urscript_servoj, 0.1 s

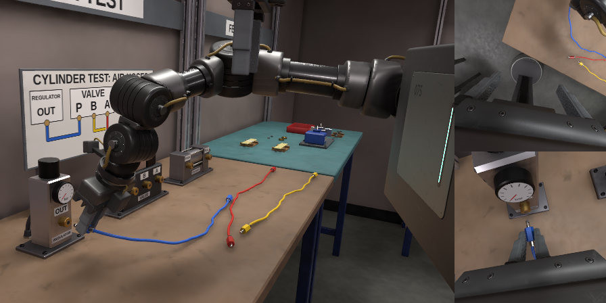R joints 96 6 -110 72 -68 -18 -9, 694 -106 67, 48 -12 -87, -24 -97 0, 16. L joints 144 6 -96 101 -78 52 -172, 386 31 397, 0 0 -100, 0 -100 0, 110. Torso joints 730. Camera 324 578 403, 14 -96 -23, -99 -16 6
servoj([1.6749, 0.0973, -1.9277, 1.2516, -1.1856, -0.3075, -0.1641]) # right
rq_move(217) # right
servoj([2.5067, 0.1127, -1.6782, 1.7656, -1.3587, 0.9110, -3.0082]) # left
rq_move(0) # left
set_torso([0.730])

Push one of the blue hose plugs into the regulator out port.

servoj([1.6729, 0.0956, -1.9313, 1.2254, -1.1749, -0.2986, -0.1862]) # right
rq_move(254) # right
